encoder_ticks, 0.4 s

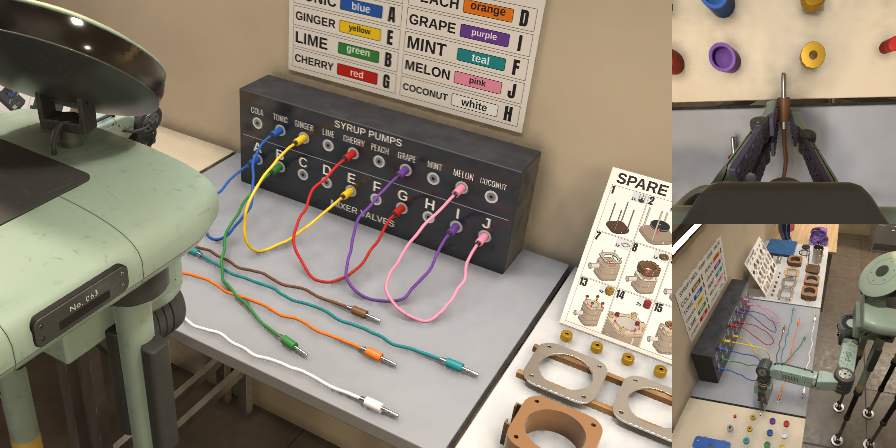R joints -90 100 88 94 -88 -91 -92, 622 416 23, 1 22 -98, 100 -3 0, 15. Torso joints 619. Base. Camera -423 -712 923, 73 43 -52, 53 -85 4
1020,3188,3054,3121,1049,1010,997,15,619,0,0,2048

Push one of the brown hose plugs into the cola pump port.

1018,3207,3018,3112,1027,985,1053,0,619,0,0,2048
